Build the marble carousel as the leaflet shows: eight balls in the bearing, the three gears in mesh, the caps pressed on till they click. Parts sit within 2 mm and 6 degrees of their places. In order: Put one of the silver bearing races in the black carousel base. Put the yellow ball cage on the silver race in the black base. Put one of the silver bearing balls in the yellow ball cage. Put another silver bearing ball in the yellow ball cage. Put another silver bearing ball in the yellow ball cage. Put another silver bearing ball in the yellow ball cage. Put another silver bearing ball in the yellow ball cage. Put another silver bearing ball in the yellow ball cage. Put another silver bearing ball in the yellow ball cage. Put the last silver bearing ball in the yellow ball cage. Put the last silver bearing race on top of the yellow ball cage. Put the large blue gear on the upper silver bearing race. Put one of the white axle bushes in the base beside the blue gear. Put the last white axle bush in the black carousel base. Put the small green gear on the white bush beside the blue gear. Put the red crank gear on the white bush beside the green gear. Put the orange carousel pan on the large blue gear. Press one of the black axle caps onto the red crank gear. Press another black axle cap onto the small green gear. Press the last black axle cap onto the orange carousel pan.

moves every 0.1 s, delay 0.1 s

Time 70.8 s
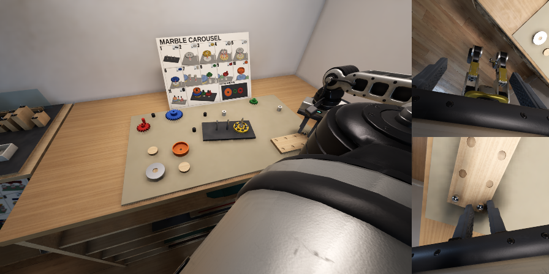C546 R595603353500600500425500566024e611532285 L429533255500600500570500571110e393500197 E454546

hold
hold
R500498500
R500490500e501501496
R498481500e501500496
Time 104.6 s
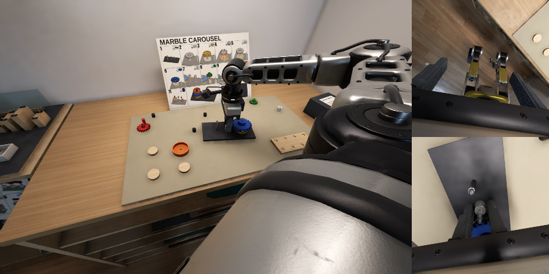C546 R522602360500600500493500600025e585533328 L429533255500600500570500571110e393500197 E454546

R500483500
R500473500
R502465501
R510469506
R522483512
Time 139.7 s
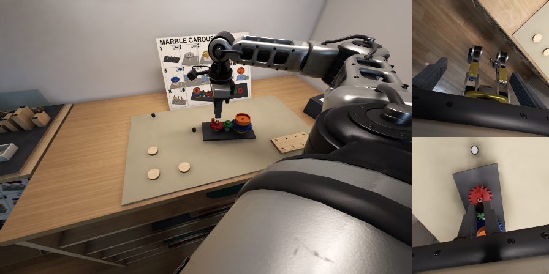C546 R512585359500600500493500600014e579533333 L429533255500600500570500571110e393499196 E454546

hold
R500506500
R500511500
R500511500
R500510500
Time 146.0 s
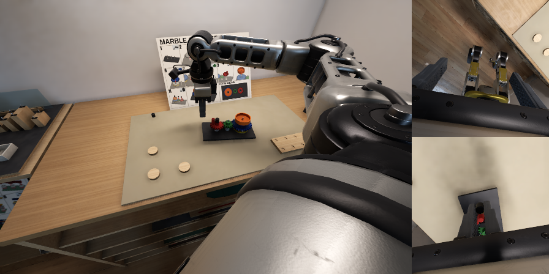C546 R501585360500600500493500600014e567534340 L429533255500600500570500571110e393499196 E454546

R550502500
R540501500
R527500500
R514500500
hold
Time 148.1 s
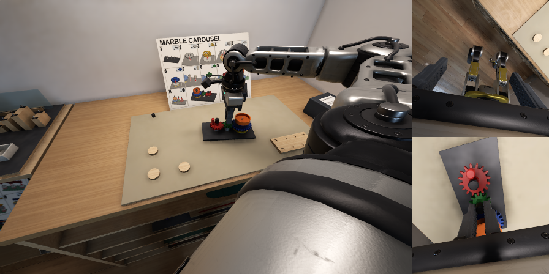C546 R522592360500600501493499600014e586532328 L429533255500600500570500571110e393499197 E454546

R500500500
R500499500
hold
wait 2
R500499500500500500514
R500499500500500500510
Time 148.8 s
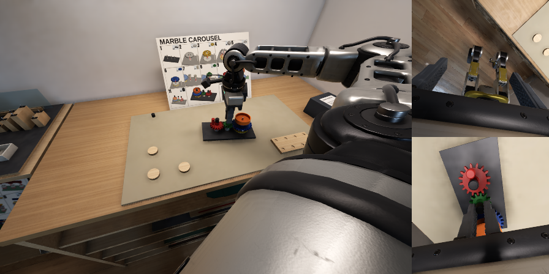C546 R522592360500600500493500600014e586532328 L429533255500600500570500571110e393499196 E454546

hold
hold
R499495500
R498486500500500501500
R490484502500502502500
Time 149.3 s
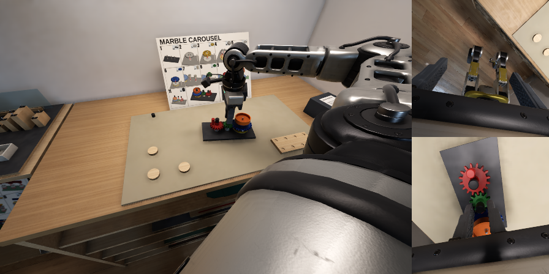C546 R522591360500600500493500600024e586532328 L429533255500600500570500571110e393499196 E454546

R478488507500505502500
R465494511500507503500
R456500513500508504500e469503521
R452502514500508505500e465502521
R450503515501508505500e462503519
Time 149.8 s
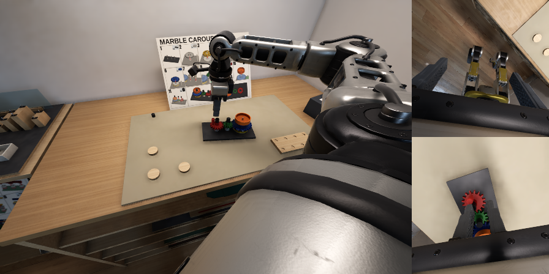C546 R508586364495600500503500600024e576533335 L429533255500600500570500571110e393499196 E454546

R450504515501509505500
R450505515501510506500
R451506515501511505500
R450506515501510504500
R450506515502509503505
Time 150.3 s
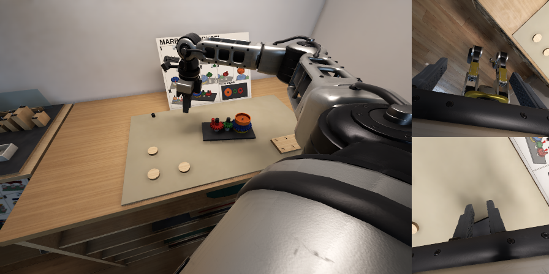C546 R480588373486599502521501598024e554535344 L429533255500600500570500571110e393499196 E454546

R451506515502510502500
R451506515501510501500
R451507516501509501497
R458506513501508501500
R469504510501506500500
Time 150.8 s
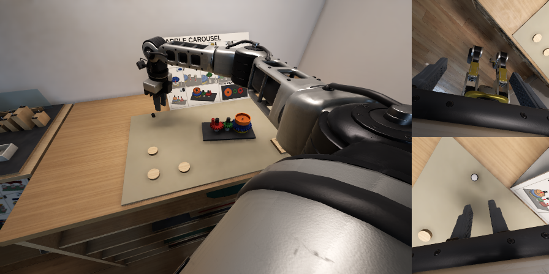C546 R452592381484598506538501592029e525538344 L429533255500600500570500571110e393499196 E454546

R481502507501504500500
R492501504
hold
hold
hold
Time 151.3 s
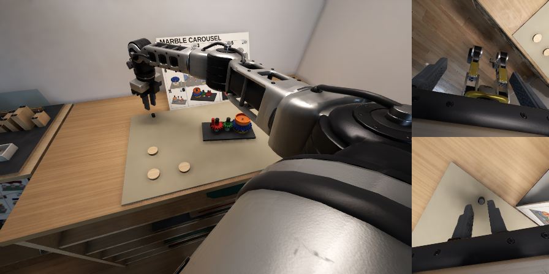C546 R443593384484598507544500590026e512538341 L429533255500600500570500571110e393499196 E454546

R500505500500506500500
R500510501500513500500
R499517501500517500500
R500522501501517500500
R500521501501510500500
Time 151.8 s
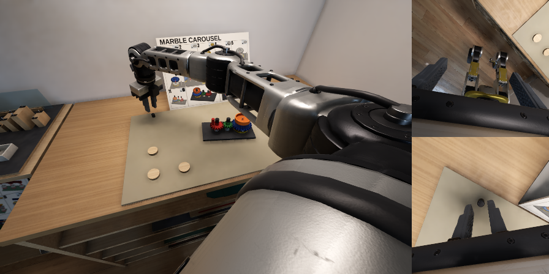C546 R443597384485598510559500581026e512539340 L429533255500600500570500571110e393499196 E454546

R500517500500503500500
R500510500
hold
hold
R500500500500500500474
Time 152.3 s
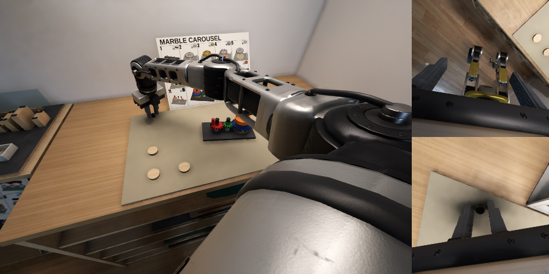C546 R443604384487598512566500575026e511543339 L429533255500600500570500571110e393499196 E454546

hold
hold
hold
R500498500
R500489500
R502478499
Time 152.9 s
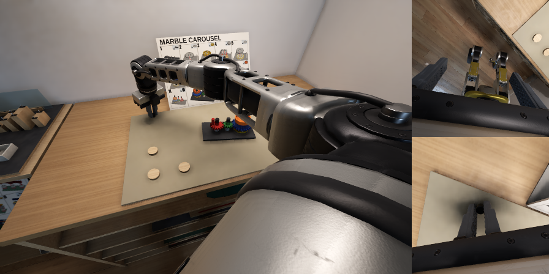C546 R443604384487598512566500575014e511543339 L429533255500600500570500571110e393499196 E454546

R510471497500498500500
R522471495500495500500
R536479492499491500500
R547489488499488500500
R551494487499487500500e560495505
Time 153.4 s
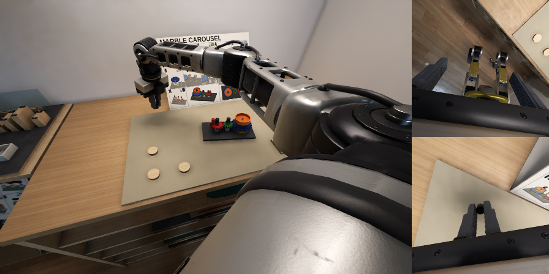C546 R452591382485598511560500580014e525537344 L429533255500600500570500571110e393499196 E454546

R552495487499487500500
R553495486499487499500
R553495486499487499500
R553495486499487500500
R553495487499487500500
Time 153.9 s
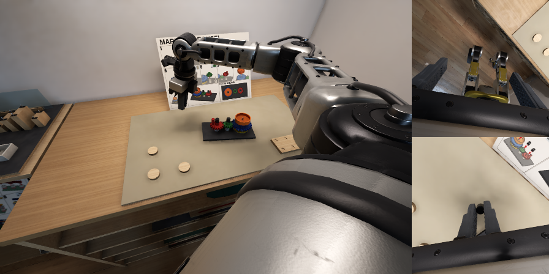C546 R481587375483598508538499592014e557535343 L429533255500600500570500571110e393499196 E454546

R553497487499487499500
R553498487499487499500
R553499487499487500500
R553499486499487500500
R552500486499487500500
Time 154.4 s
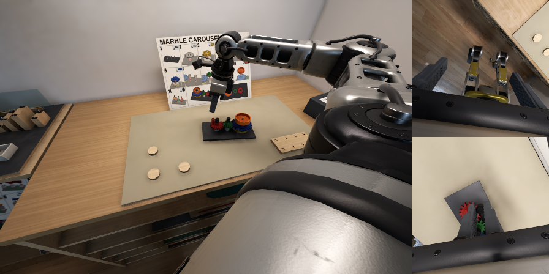C546 R510585367482598503515500599014e583532330 L429533255500600500570500571110e393499196 E454546

R550500487499488500500
R541501490500490499500
R529500493500493499500e516500481
R514500497e508503490
R504500499500499500500e502501497
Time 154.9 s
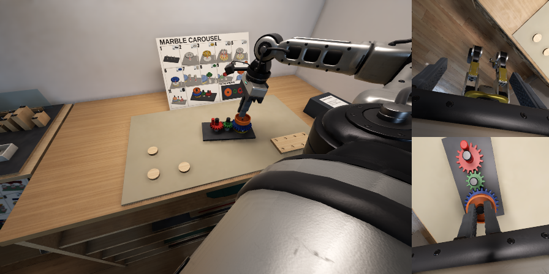C546 R534585361482598499494500600014e599529314 L429533255500600500570500571110e393499196 E454546

Re500500500
hold
hold
R500506501
R500511501
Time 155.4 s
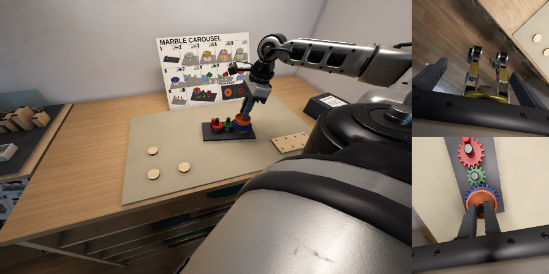C546 R535585361482598499493500600014e599529314 L429533255500600500570500571110e393499196 E454546

R500512501
R500510500
R500506500
hold
hold
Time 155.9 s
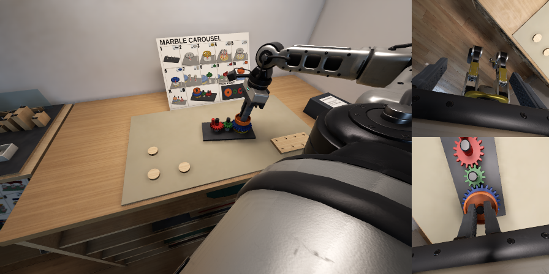C546 R535590361482598499493499600014e599529314 L429533255500600500570500571110e393499196 E454546

R500506500
R500509500
R500510500
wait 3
R501504500
R501500500
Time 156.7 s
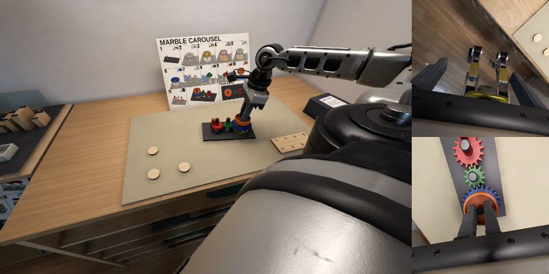C546 R535591361482598500493499600014e599529314 L429533255500600500570500571110e393499197 E454546

R501499500
hold
hold
R501499500499500500514
R501499500499500500508
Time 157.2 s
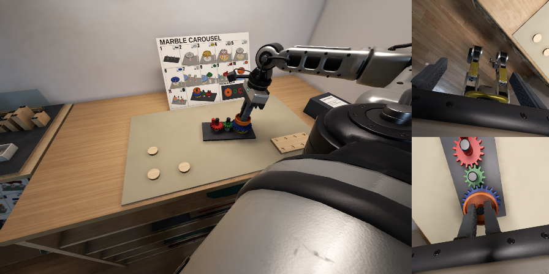C546 R535591361482598499493500600014e599529314 L429533255500600500570500571110e393499196 E454546

hold
hold
R499498500
R499490500
R500479499500500500503
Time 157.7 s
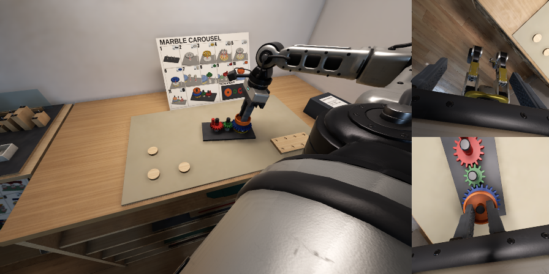C546 R535589361482598498493500600022e599529314 L429533255500600500570500571110e393499196 E454546

R502469496
R503463490500500500524
R505462479
R508465470500500499511
R508473471
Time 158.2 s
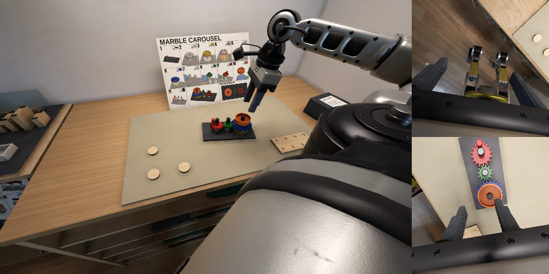C546 R537571354482598499493500600059e601528310 L429533255500600500570500571110e393499196 E454546

R506482479e507503488
R503491489e503504495
hold
hold
hold
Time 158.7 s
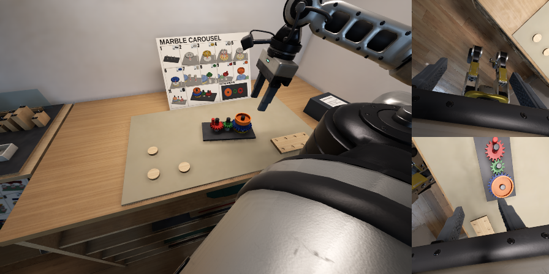C546 R539564346482598499493500600060e604529305 L429533255500600500570500571110e393499196 E454546

hold
hold
hold
hold
hold
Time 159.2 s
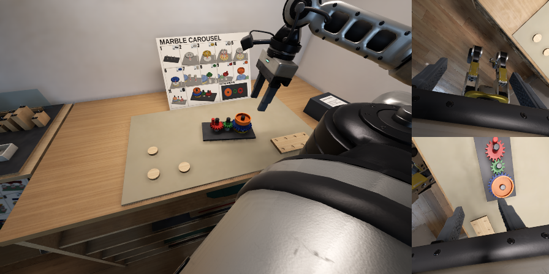C546 R539564346482598499493500600060e604529305 L429533255500600500570500571110e393499196 E454546

hold
hold
hold
hold
hold
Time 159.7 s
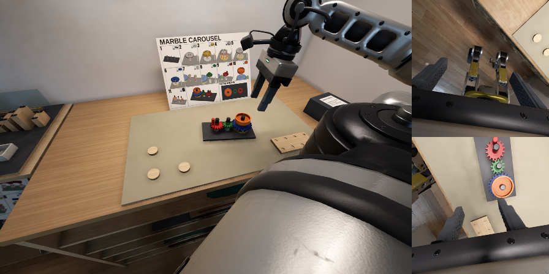C546 R539564346482598499493500600060e604529305 L429533255500600500570500571110e393499196 E454546

done
